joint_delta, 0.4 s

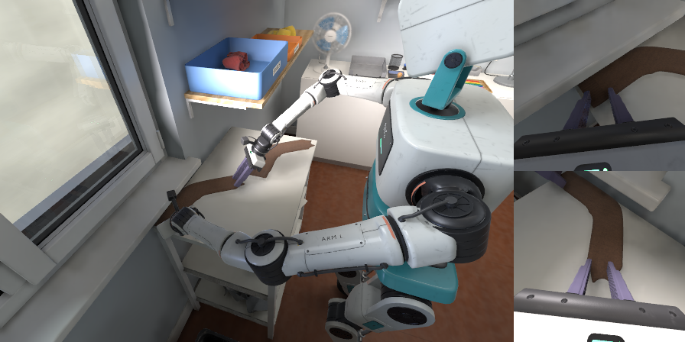R joints 81 35 -111 85 -118 32 36, 615 -123 803, 49 31 -82, 54 -84 0, 36. L joints 68 20 -88 40 -87 27 -17, 753 152 800, 61 -35 -71, -49 -87 1, 40. Torso joints 375. Base. Camera 254 578 1545, 27 -70 -66, -94 -34 -2

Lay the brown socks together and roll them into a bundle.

R496498501496496498501500 L497496502493502497495500 B500500500
